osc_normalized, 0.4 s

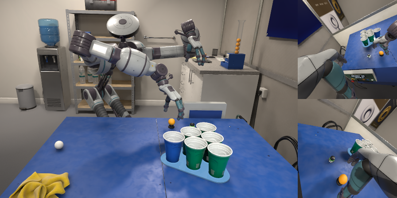R 796 -146 94, 0 1 -100, 99 -17 0, 108, tips 21 -6 153, 30 122 154, 6 122 155. L 696 188 347, -1 0 -100, -96 29 0, 119, tips 21 14 152, 30 -130 154, 6 -130 154. Camera 1474 -1074 579, -65 69 -33, 72 69 2

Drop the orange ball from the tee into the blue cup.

[0.005, -0.025, -0.237, -0.009, 0.010, 0.000, -0.39, 0.001, 0.085, 0.001, 0.000, -0.084, 0.001, 0.000, -0.080, 0.000, 0.000, 0.001, 0.000, 0.000, 0.000, 0.000, -1.00, 0.000, 0.000, 0.000, 0.000, 0.000, 0.000, 0.000, 0.000, 0.000]
